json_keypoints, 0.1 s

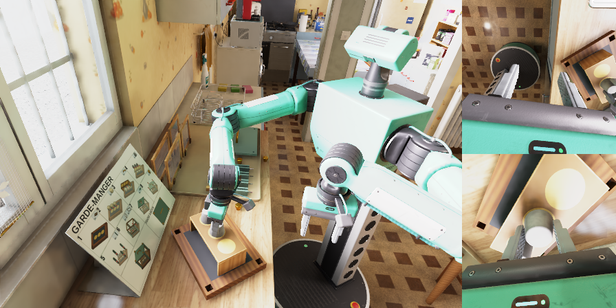R 639 44 126, 5 -5 -100, 63 78 0, 44. L 483 303 298, 0 -1 -100, 77 -64 0, 63. Base. Camera 896 623 837, -37 -74 -56, -90 43 4
{"right": {"points": [632.7, 50.0, 245.5, 618.8, 19.4, 125.9, 659.5, 69.4, 125.7]}, "left": {"points": [483.9, 303.9, 418.0, 515.4, 276.6, 298.1, 451.4, 329.3, 298.0]}, "base": [0.0, 0.0, 0.000]}

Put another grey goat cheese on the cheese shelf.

{"right": {"points": [632.0, 50.3, 243.5, 613.3, 13.9, 124.0, 663.5, 75.4, 123.7]}, "left": {"points": [484.1, 304.0, 417.9, 515.6, 276.7, 297.9, 451.6, 329.4, 297.8]}}
